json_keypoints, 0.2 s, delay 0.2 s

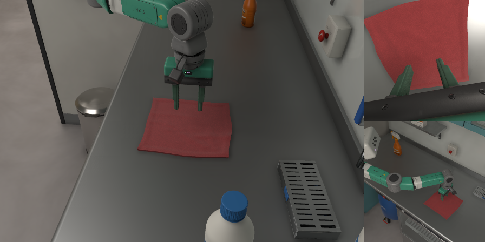R 588 306 69, 0 0 -100, -3 -100 0, 48. Base. Camera 1273 346 577, -77 -6 -63, -9 100 0
{"arm": {"points": [588.6, 306.0, 189.2, 589.3, 339.7, 69.2, 587.4, 271.9, 69.3]}, "base": [0.0, 0.0, 0.000]}

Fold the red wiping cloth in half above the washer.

{"arm": {"points": [588.4, 308.3, 189.8, 589.0, 342.1, 69.8, 587.1, 274.3, 69.9]}, "base": [0.0, 80.4, 0.000]}
